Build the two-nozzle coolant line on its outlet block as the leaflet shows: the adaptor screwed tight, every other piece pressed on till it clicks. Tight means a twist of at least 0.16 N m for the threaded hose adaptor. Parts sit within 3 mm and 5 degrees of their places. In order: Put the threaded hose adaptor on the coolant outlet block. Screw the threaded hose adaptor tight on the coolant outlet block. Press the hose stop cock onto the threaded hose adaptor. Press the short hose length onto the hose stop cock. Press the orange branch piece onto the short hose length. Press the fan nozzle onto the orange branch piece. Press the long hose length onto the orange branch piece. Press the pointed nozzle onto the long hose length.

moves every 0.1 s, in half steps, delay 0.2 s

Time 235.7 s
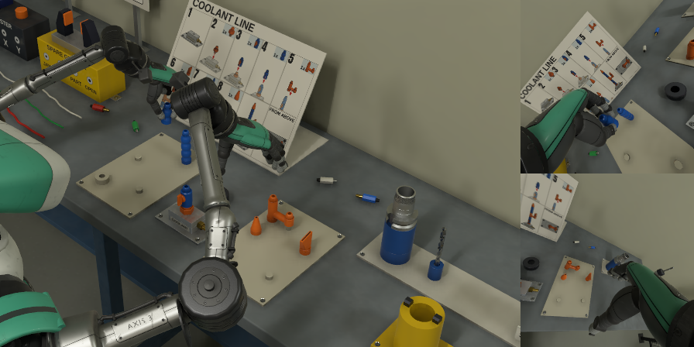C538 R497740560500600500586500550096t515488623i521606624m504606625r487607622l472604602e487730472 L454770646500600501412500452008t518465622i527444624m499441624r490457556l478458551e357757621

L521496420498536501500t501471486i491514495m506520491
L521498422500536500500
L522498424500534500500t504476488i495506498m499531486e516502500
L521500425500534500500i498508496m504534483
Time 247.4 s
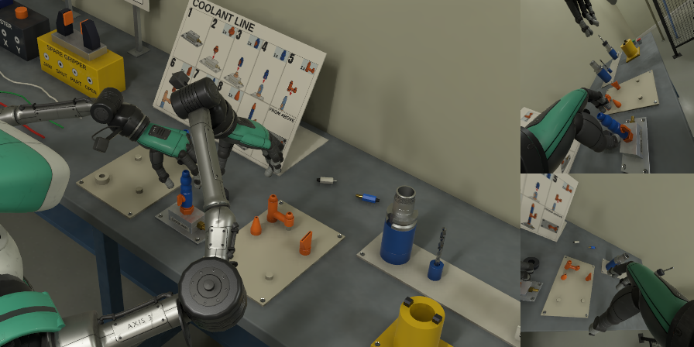C538 R497740560500600500586500550096t515488623i523605624m505606625r488566616l474578609e487730472 L466779599532595495409532525052t515487625i524420625m506420625r490459566l479461560e348762618

Rr501499488
Rr501500498
Rt500502501i500498501m500497500r500500497l500501495 L500498500
R501500504t500505501i500495501m500498500 L500494500
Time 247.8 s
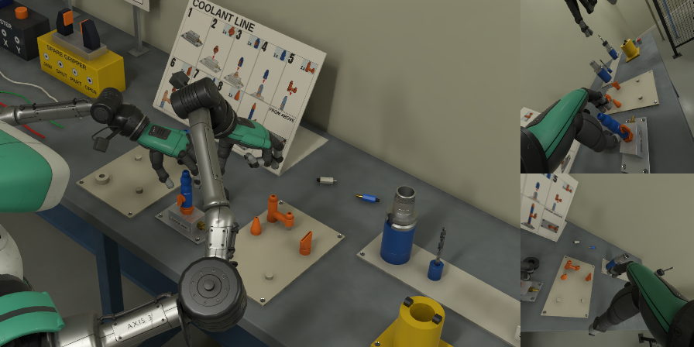C538 R497740560500600500586500550096t515488623i523606624m506606625r490540570l479538563e487730472 L466779599532595495409532525052t515487625i524420625m506420625r490459566l479461560e348762618

R502502509500498500500t500502501 L499488498
R506506516t500504501i500498500m500499500 L499478498
R508510525500496500500t500512502i500496501m500494500r500501498l501500498 L500468500
R511512532500494500500t500504500i501498500m500498500r500501500l501500500 L500458500
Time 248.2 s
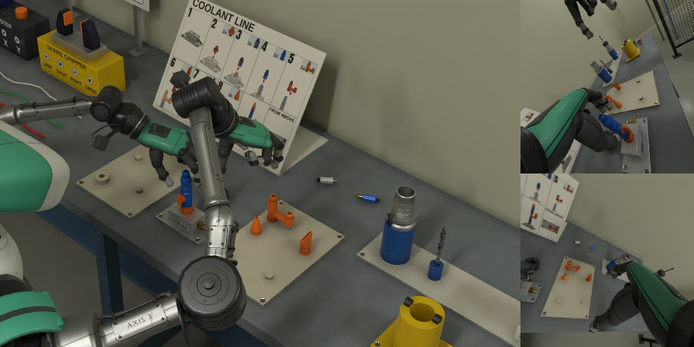C538 R498740562500600500586500551096t515491624i523600625m506604625r490540566l478539560e487730473 L466778599532595495408532525052t515487625i524420625m506420625r490459566l479461560e349762619

R514514538500494500500t500503500i501495500m500495500 L500452503
R516518544502494499500t500500499m501495500r500500501 L500452513500502503500
R518522550502492499500t500503500i500496500 L499456527502504506500
R519528554500490500500t500504500i500496500m500495500 L499468548502508509500
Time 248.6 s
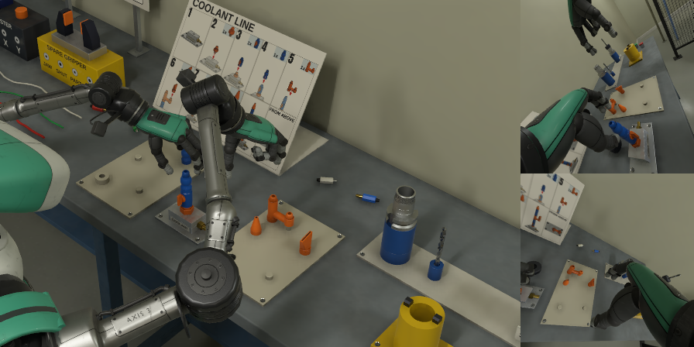C538 R500743569500600500584501554085t515498625i524596626m506599625r490541566l479539560e485730477 L466769600532595495408532525052t515487625i524420625m506420625r490459566l479461560e351762619

R521532556500490500500t500504500i500496500m500495500 L498484567503508510500
R522536557502490499500t500504500i500496500m500495500 L497494578503508510500
R520538559502490499500t500504500i500496500m500495500 L495498582503510510500
R520540559502490499500t500504500i500496500m500495500 L497500581503510513500
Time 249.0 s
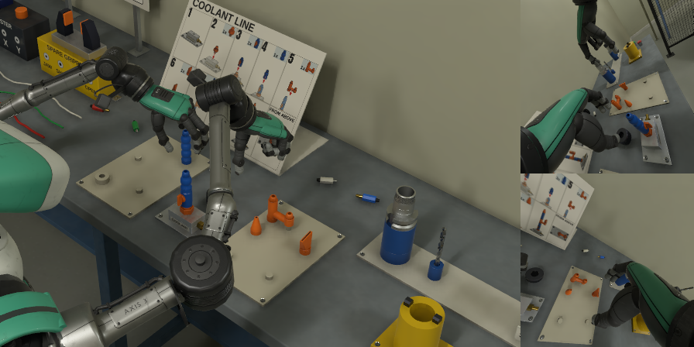C538 R505750582500600499580501561073t515503625i524591626m506592625r490540566l479539560e481732487 L465763613524597496408524531052t515487625i524420625m506420625r490459566l479461560e359761620

R521544556502490499500t500504500i500496500m500495500 L499502579503508513500
R520550551502490499500t500504500i500496500m500495500 L500504581505508512500
R516554547502490499500t500503500i500496500m500495500e474506535 L498506582505510512500
R515556542502490499500t500504500i500495500m500495500e473500533 L497508578505510512500
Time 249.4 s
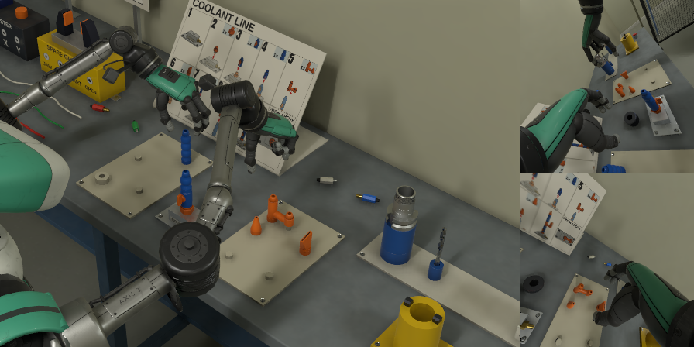C538 R509758592500600499575501566064t515507625i524586626m506586625r490540566l479539560e477734495 L465764628516599496409517537052t515487625i524420625m506420625r490459566l479461560e365761620

R514554535502492499500t500506500i500495500m500495500e474508532 L498508575506508510500
R512554527503492500500t500504500i500495500m500495500 L498514567505508509500
R508556519503492500500t500505500i500495500m500495500 L498522557503506510500
R507550515502492499500i500495500m500495500 L497532544503506510500
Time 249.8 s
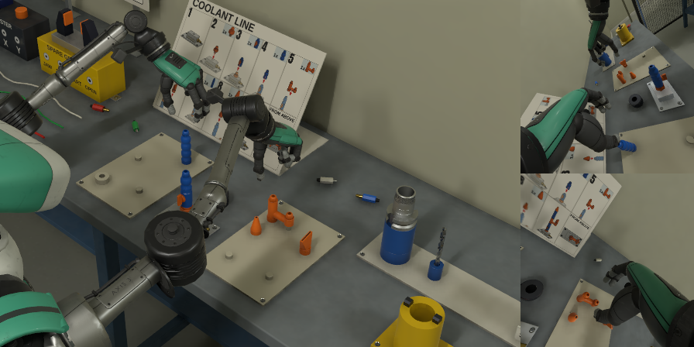C538 R512770601500600499571501571053t515512625i524580626m506580625r490540566l479539560e471736503 L464766645509600497411509544052t515487625i524420625m506420625r490459566l479461560e376757620

R502544512500494500500t500504500i500495500m500496500 L496538529504506507500
R501536507500494500500t500504500i500497500 L497538515504504505500
R500530503i500497500m500498500 L499534506504502505500
R502520499502498499500t500509499i499495499m500495499r500500497l500500498 L500524500503502503500
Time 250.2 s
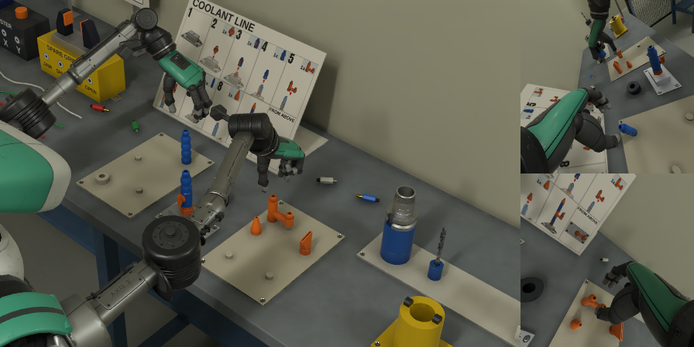C538 R513781604499600500567501574042t515517625i524574626m506574625r490540566l479539560e469741506 L463773653502600498412503548052t515487625i524420625m506420625r490459566l479461560e384754618

R502512499502498499500t500502500i500501500m500499500r500500499l500500499 L500514497503502503500
R500504500500498500500i500502500m500501500l500500501 L500506500501502502500
Rr500500501l500500501
R498500501r500500501
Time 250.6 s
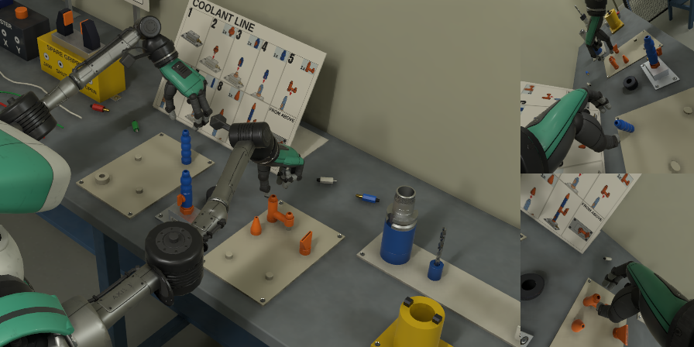C538 R514785604500600500565500576036t515522624i524573625m506572625r490540565l479539559e469744506 L463778654500600500413500550052t515487625i524420625m506420625r490459566l479461560e385756618

hold
hold
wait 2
R499502498
R499510498
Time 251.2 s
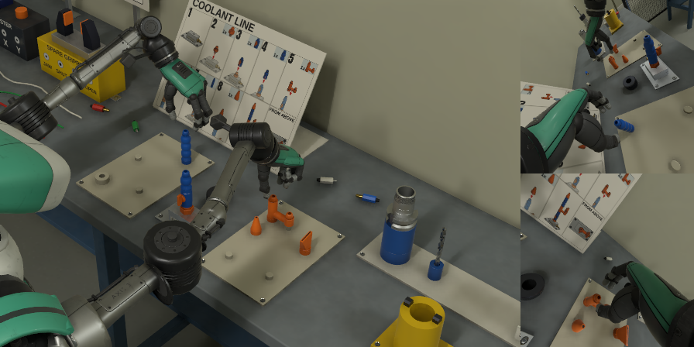C538 R514785604500600500565500576038t515521625i524573625m506573625r490540566l479539560e469744506 L463778654500600500413500550052t515487625i524420625m506420625r490459566l479461560e385756618

R497518500
R497526500
R496530498
R497532497
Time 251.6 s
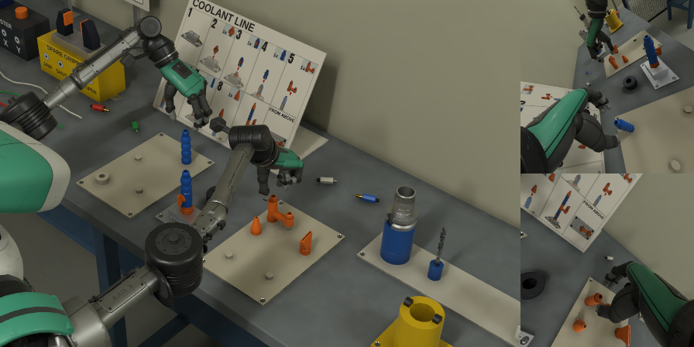C538 R513788604500600500565500576038t515521625i524573625m506573625r490540566l479539560e470746505 L463778654500600500413500550052t515487625i524420625m506420625r490459566l479461560e385756618

R497530497
R497528500
R498522501
R500514500
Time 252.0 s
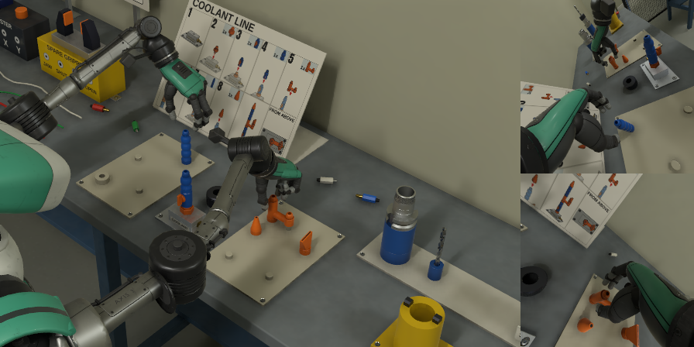C538 R513794604500600500565500576038t515521625i524573625m506573625r490540566l479539560e471748504 L463778654500600500413500550052t515487625i524420625m506420625r490459566l479461560e385756618

hold
hold
R500500500
hold
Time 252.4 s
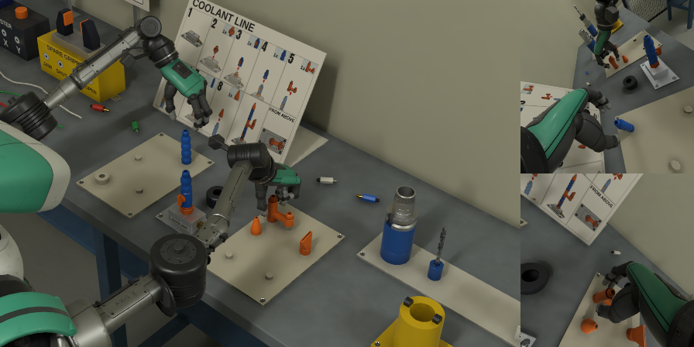C538 R513797604500600500565500576038t515521625i524573625m506573625r490540566l479539560e471750504 L463778654500600500413500550052t515487625i524420625m506420625r490459566l479461560e385756618

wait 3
Rt500506500i500495500m500495500
hold
Rt500506500i500495500m500495500
Rt500505500i500495500m500495500
